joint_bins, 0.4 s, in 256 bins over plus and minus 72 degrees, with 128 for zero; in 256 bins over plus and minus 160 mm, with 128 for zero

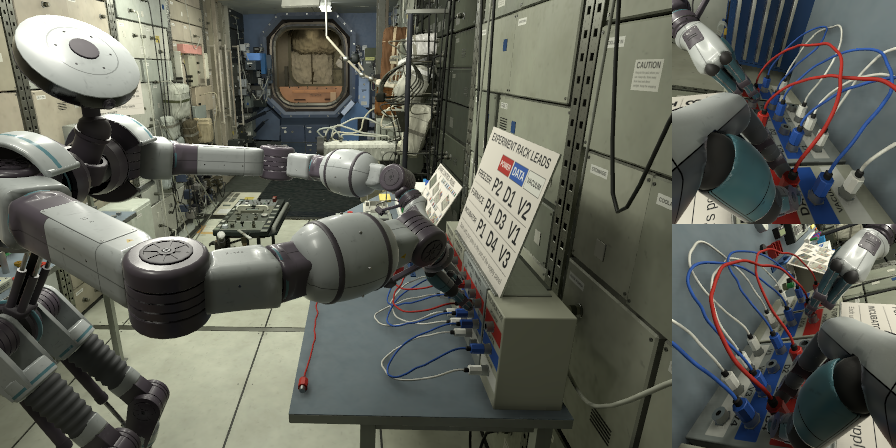R joints 109 36 -83 72 100 -40 -77, 980 -116 167, 64 0 -77, -1 100 0, 4, tips 23 40 153, 27 72 157, 9 56 79. L joints 108 37 -81 72 105 -41 -86, 976 127 166, 65 -5 -76, 8 100 1, 3, tips 24 -42 153, 24 -76 155, 9 -56 79. Torso joints 424. Base. Camera 746 -1047 653, -5 95 -32, 100 5 -1

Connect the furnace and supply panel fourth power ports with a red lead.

128 127 128 127 127 128 129 0 128 130 126 128 126 126 128 128 128 129 127 126 127 127 130 131 0 128 125 126 128 131 127 128 128 128 128 128 128 128
